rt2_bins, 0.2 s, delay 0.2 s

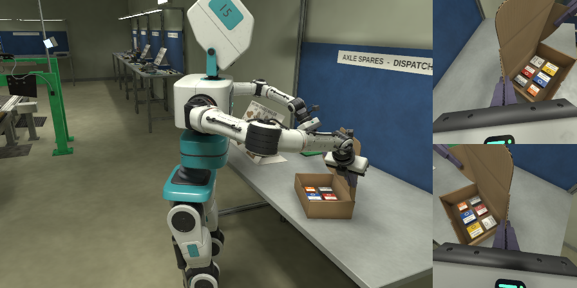R 605 -172 171, 39 50 -77, 80 -60 2, 2. L 573 128 171, 54 -37 -75, -59 -81 -3, 2. Base. Camera 228 -1276 700, -11 93 -34, 99 11 0

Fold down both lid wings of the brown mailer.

0 120 133 126 131 121 95 255 123 122 125 124 118 161 254 128 128 128
